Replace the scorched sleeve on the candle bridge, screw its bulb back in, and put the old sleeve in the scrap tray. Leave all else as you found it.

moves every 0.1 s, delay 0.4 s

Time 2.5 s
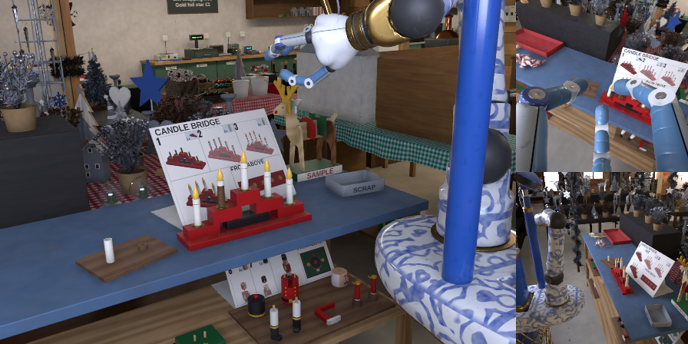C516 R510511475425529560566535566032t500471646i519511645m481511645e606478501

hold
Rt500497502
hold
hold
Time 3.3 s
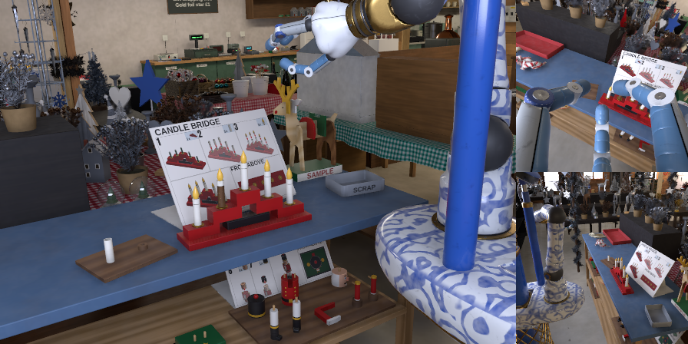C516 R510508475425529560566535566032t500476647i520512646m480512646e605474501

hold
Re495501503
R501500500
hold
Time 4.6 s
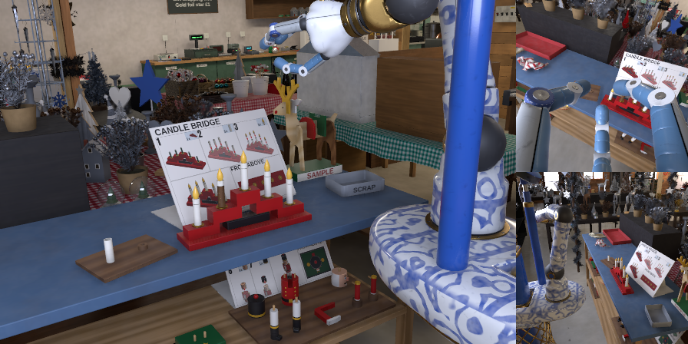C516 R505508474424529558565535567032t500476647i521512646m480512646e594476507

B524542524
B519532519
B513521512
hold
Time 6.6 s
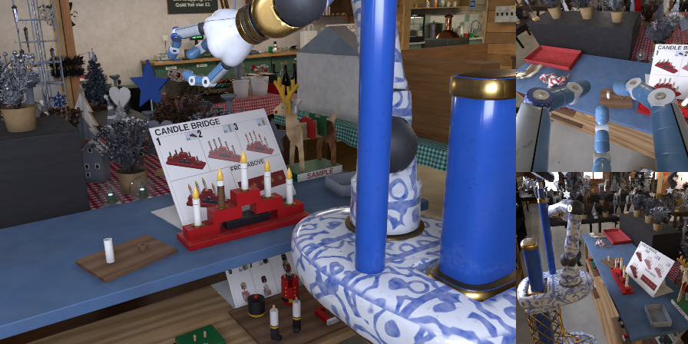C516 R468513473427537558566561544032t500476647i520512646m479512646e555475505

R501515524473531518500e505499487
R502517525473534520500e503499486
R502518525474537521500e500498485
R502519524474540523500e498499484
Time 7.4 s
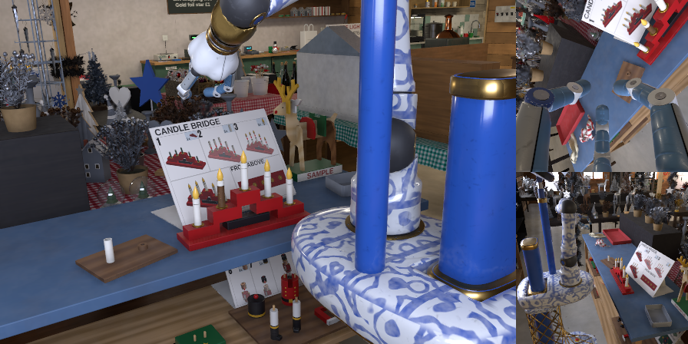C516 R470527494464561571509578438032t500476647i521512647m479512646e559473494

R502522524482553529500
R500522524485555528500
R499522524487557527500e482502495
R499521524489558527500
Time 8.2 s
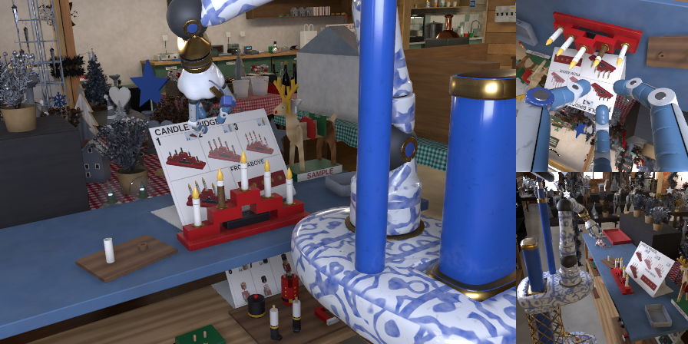C516 R472548516506585552401498514032t500476647i521512647m479512647e547474485

R497517527495557518500e485505512
R497517527496555516500e486505513
R498515526497553514500e488504514
R499513526497550512500e490504515
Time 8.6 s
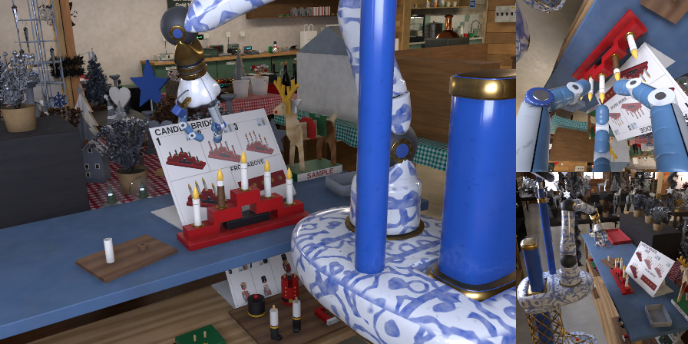C516 R471557527514594532455477586032t500476647i521512647m479512647e538476488

R499512526497546511500e491504515
R499511525497543509500e493504515
R500510524497540508500e494504514
R500509522498535507500e495504513
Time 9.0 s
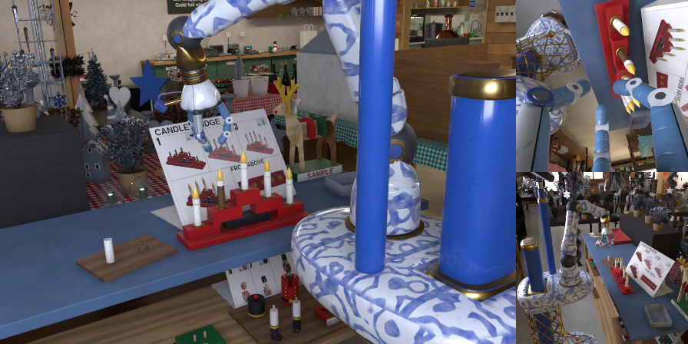C516 R470564538512598515538481591032t500476647i521512647m479512647e532479494

R500507519498530505500e497503512
R501506516498526504500e498503511
R501504514498521504500
R501503511498516503500
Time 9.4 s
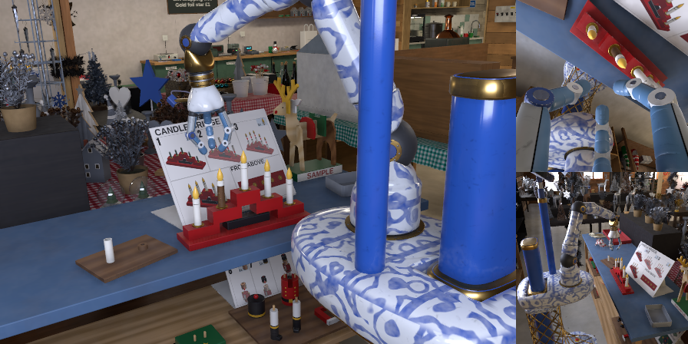C516 R469569548505600505585493552032t500476647i521512647m479512647e529481501

R501502507499511502500
R500501504500506501500
hold
hold
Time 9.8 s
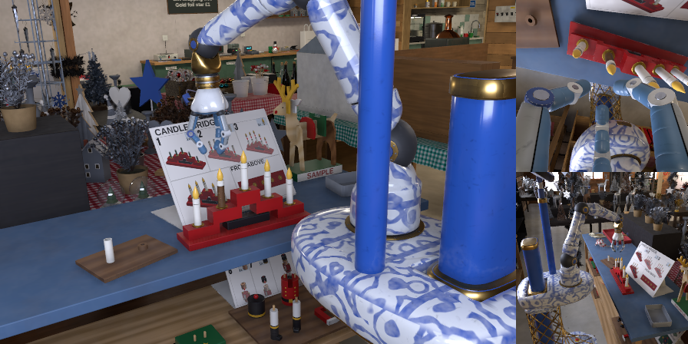C516 R470571554501600500598499521032t500476647i521512647m479512647e527482505

R501501500
R503503502
R504508504
R505517504
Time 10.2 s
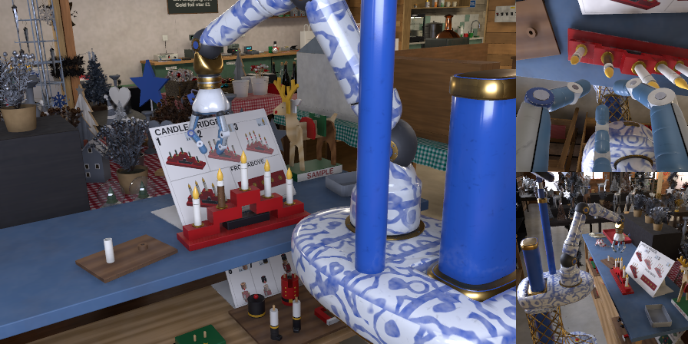C516 R470571556500600500599500516032t500476647i521512647m479512647e527482505

R505526504
R504531503
R502532501
R501527500
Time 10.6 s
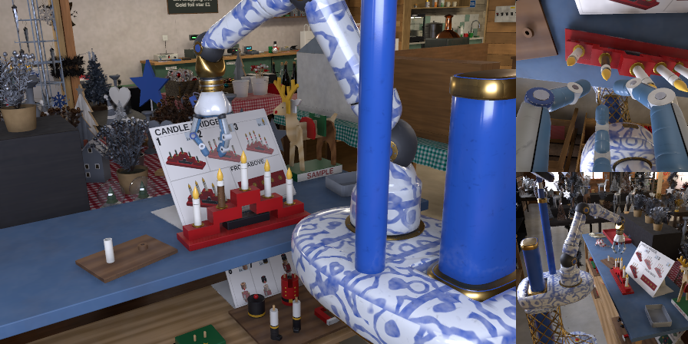C516 R471576557500600500599500516032t500476647i521512647m479512647e527483506

R500520500t500503500i498498500m502498500
R500514500t500506500i496497500m504497500
R500510500
R500505500t500506500i496498500m504498500
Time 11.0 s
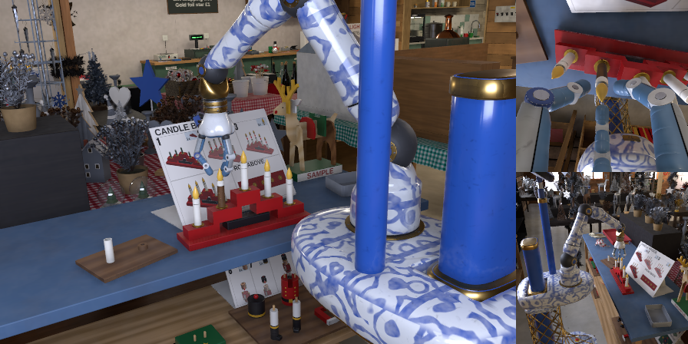C516 R472589558500600500599500516032t500476647i521512647m479512647e522486508

Rt500506500i496498500m504498500
Rt500506500i496498500m504498500
Rt500501500i496497500m504497500
Rt500500499i496497500m500499500
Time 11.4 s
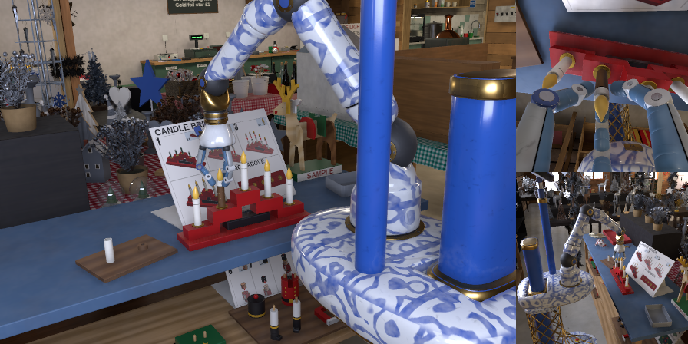C516 R472594558500600500599500516022t500482647i517510647m483510647e520487509

Rt500504498i497499499m503498498
R500501500500496500500t500510496i492496495m509495495
R500500499500475500500t500512495i490495494m512493494
R501500500499453501500i490494494
R501500500499443501500t500511495i489492493m514494493
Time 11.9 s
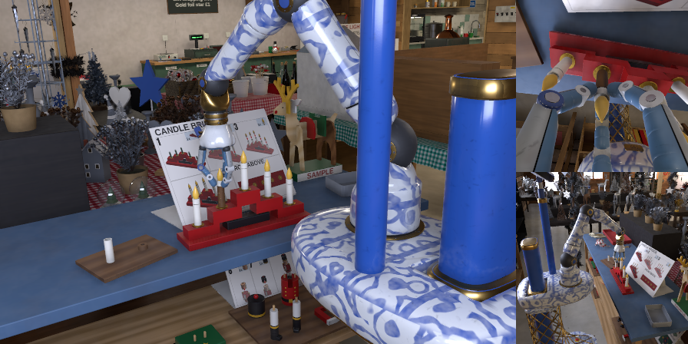C516 R472594558500600500599500516017t500484647i513507647m485508647e520487509

R501499500500441501500t500512494i489490493m516495492
R501499500500441501500t500513494i488489492m518494491
R501499501499441501500
R501499501499442501500
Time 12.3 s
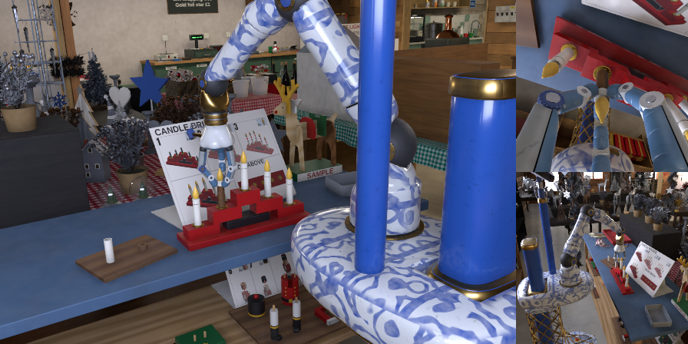C516 R472594558500600500580500560014t500486647i511509646m485506647e522487512

R501499501499442501500
R501499501499441501500
R500499501500442501500
R500499501500442501500m515493492
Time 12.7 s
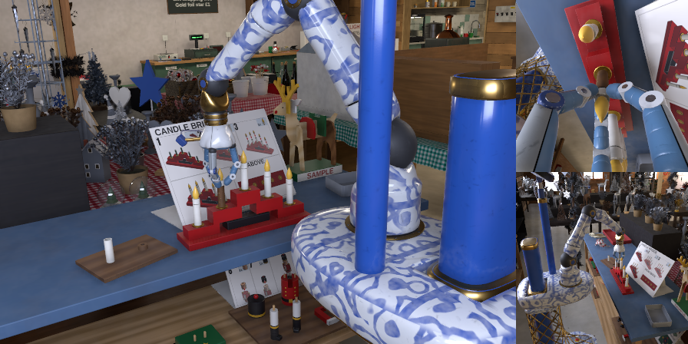C516 R472594557500600500502500600013t500486647i512507646m486507646e526486516

R500499501499441501500
R500499501499441501500
R500499501499442501500
R500499501500442501500
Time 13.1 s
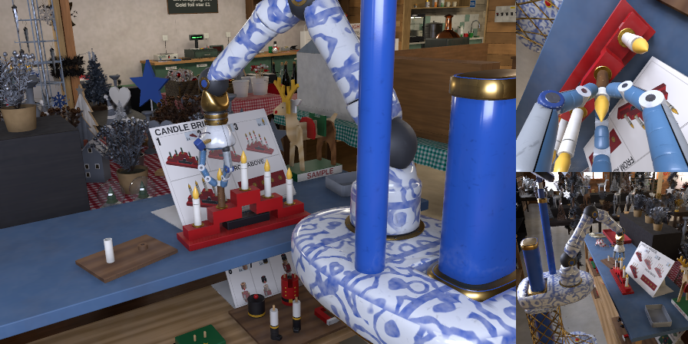C516 R472594557500600500423500564013t500486647i513507646m487507646e529486520

R500499501500442501500
R500499500499441501500
R499499500499441501500
R500499500500441501500e510504515
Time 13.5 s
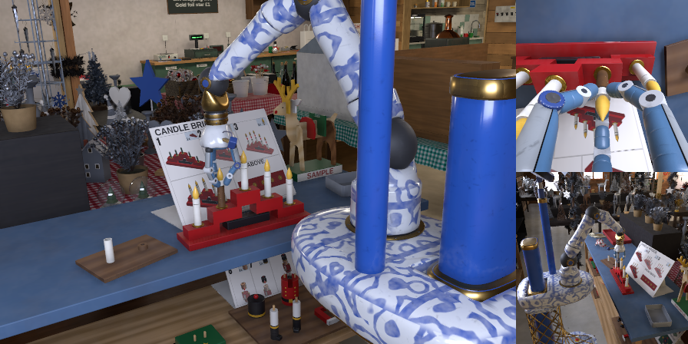C516 R472594557500600500400500491013t500486647i513507646m487508646e531487524

R500499500500442501500
R500499500499442501500
R500499500499446501500t500510495i488493493m511494494
R500499500500467501500t500503498i496497498m504498498
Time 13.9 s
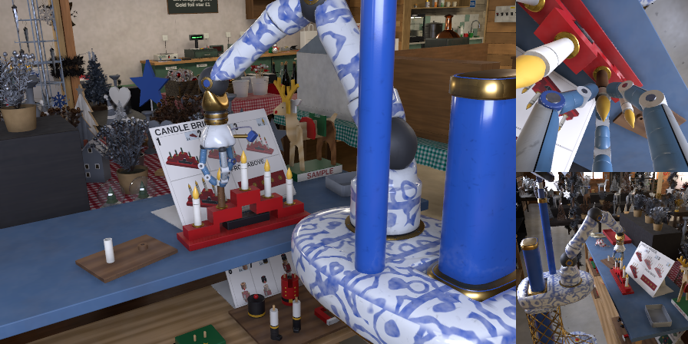C516 R472594558500600500455500411013t500486647i514507646m487508646e536488531

R500499500500489500500t500499500i501500500m499500500
Rt500498500i501500500m499500500
R500499500500505500500t500498500i501501500m499501500
R501499500500525500500t500498500i502501500m498501500
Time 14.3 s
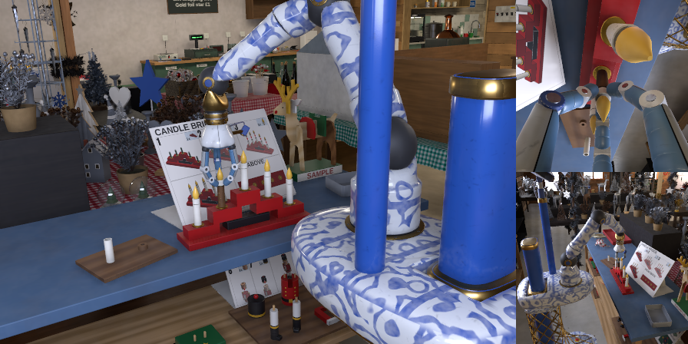C516 R472594558500600500529500404013t500487647i513507646m487508646e539490535

R501500500500547499500t500494500i505503500m495503500
R500500500500557499500t500494500m494503500
R500500499501558499500i503502500m496502500
R500500500501558499500m499500500
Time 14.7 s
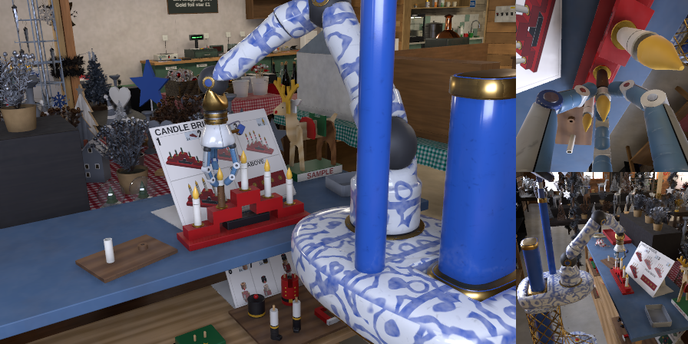C516 R472594558500600500530500405018t500484647i515508647m485509647e539490535

R500500500500558499500
R500500500500558499500
R500499500501558499500
R501500500501559499500
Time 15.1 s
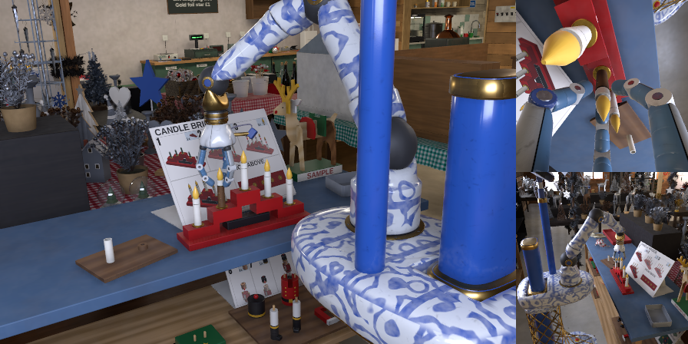C516 R472594558500600500448500414030t500478647i520511647m480512647e535488529

R500500500500559499500
R500500500500559499500
R500500500501558499500
R500499500501558499500
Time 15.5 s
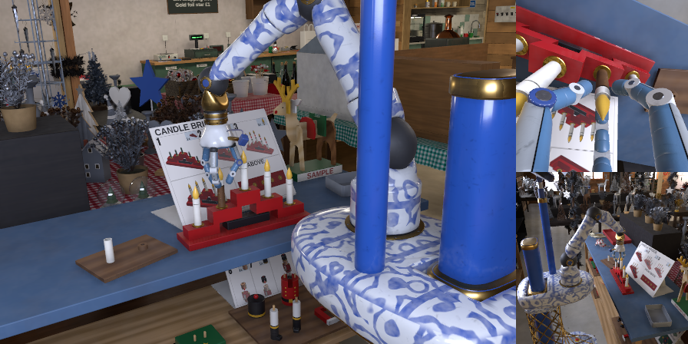C516 R472594558500600500401500487029t500478647i520511647m480511647e531487524

R500500500501558499500
R500500500501558499500
R500500500501559499500
R500500500501559499500
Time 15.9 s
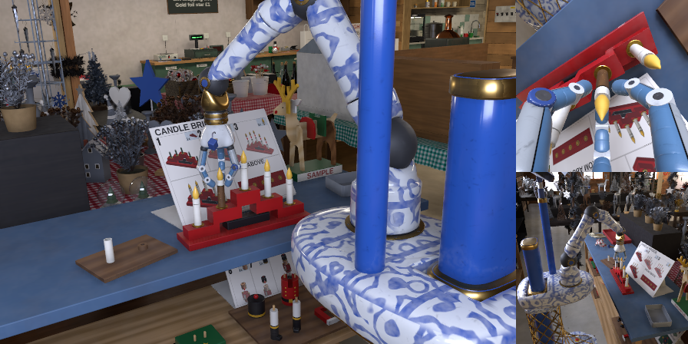C516 R472594558500600500428500570029t500478647i520511647m480511647e528486520

R500500500501558499500
R500500500501558500500
R500500500501558500500t500504500i497498500m503498500
R500499500500558499500t500506500i495497500m505497500
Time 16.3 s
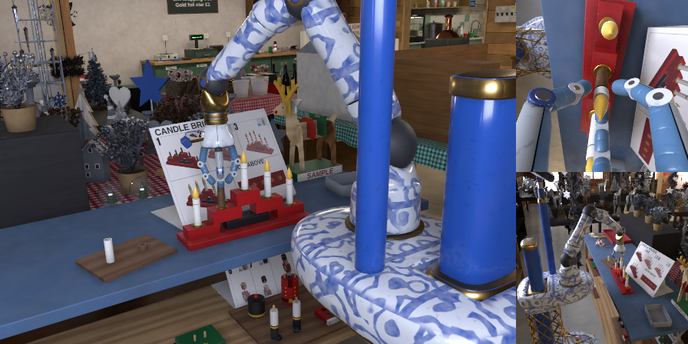C516 R472594558501600500510500599029t500478647i520511647m480511647e525486515

R500500500500554499500t500506500i495497500
R500500500501533499500t500506500i494497500m505497500
R500500499501511499500t500506500i494497500m505497500
R501500500500502500500t500502499i494497499m501500499
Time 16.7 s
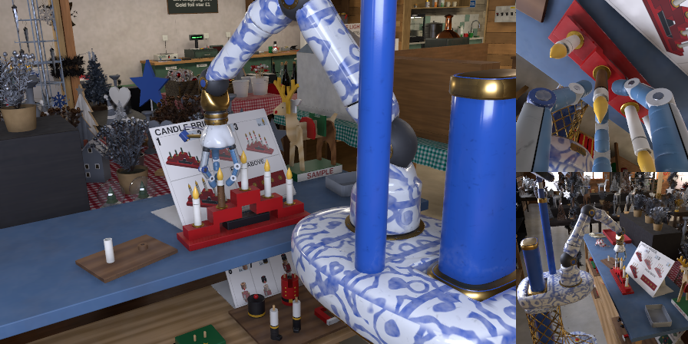C516 R472594558500600500584500554026t500480647i519510647m481511647e521487511

Rt500504498i495498498m504497498
Rt500509495i490495494m510494494
R500500500500495500500t500511495i489494493m512493494
R500499500500475500500
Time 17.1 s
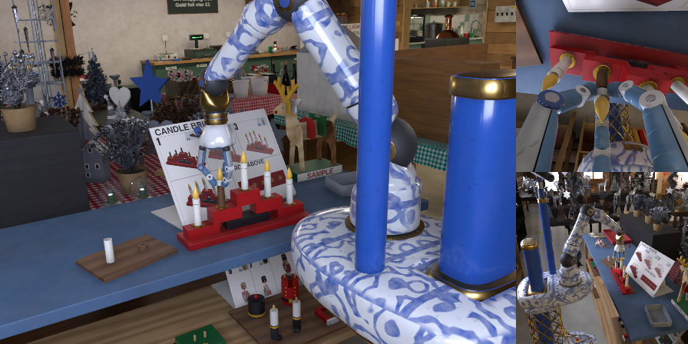C516 R472594558500600500599500516016t500485648i514508648m486509648e520487509

R500499500500453501500
R500499500499443501500i489493493m512493493
R500499500499441501500t500511495i487492493m514492493
R500499500499442501500t500513494i486492492m515491492
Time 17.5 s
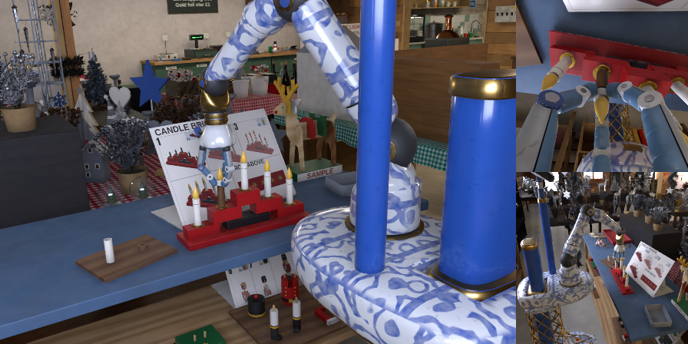C516 R472594558500600500597500524014t500486647i512507647m486508647e521487510

R500499499499442501500i485491491m515491491
R499499499499441501500t500513493
R500499500499442501500
R500499500499442502500
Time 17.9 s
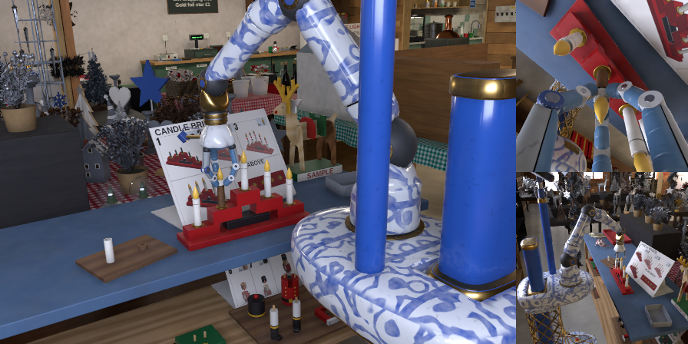C516 R472594557500600500545500589014t500486647i512507647m486508647e524486515

R500499499499441502500
R500499499500441501500
R500499499500442501500
R500498499499442501500
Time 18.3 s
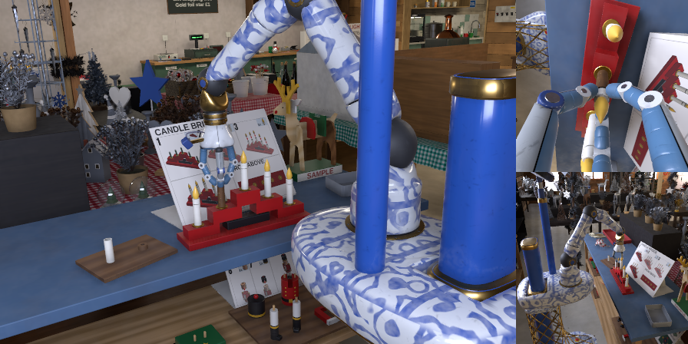C516 R472594557501600500459500591013t500486647i512507647m486508646e527486519

R500498499499442500500
R500499500499442501500
R500498500499441501500
R500498500499441501500
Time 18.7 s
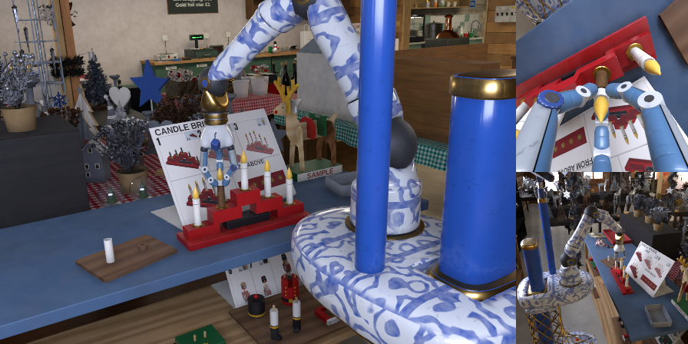C516 R472594557500600501406500535013t500486647i512507647m486508646e530486521

R500498499499442501500
R501498499500442501500
R501498500500441501500
R500498500499441501500
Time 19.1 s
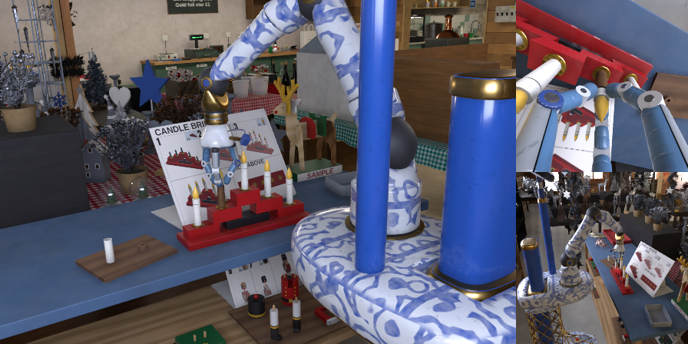C516 R472594557500600500421500439013t500485647i512506647m486507646e534487528

R500498500499446501500t500510495i489493494m511493494
R500498500500467500500t500503498i496498498m504497498
R500498499500489500500t500499500i501500500m499500500
Rt500499500i501501500
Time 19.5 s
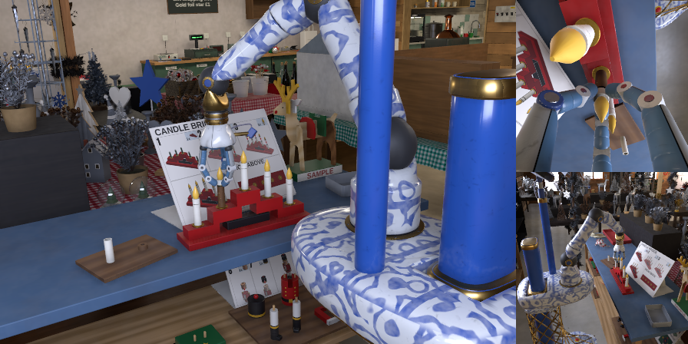C516 R472594557500600500499500400013t500485647i512506647m486507646e538489533

R500499500500505500500t500499500i501501500m498501500
R499500500500525500500t500498499i501501499
R499500500500547499500t500495499i505503499m495503499
R500500499500556499500t500494500i506504499m496503500
